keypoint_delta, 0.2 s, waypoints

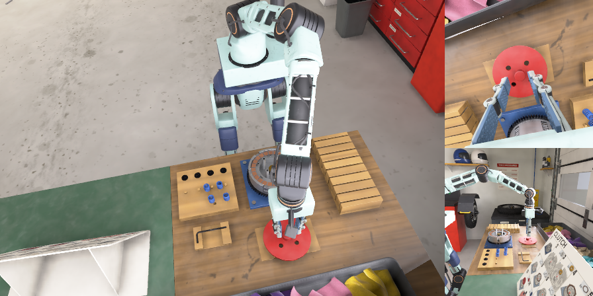R 74 824 362, 0 100 0, -99 0 -13, 40. Base. Camera 903, -10 77 62, 99 13 0

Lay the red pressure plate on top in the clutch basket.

R500501501500501500500501500 B500500500
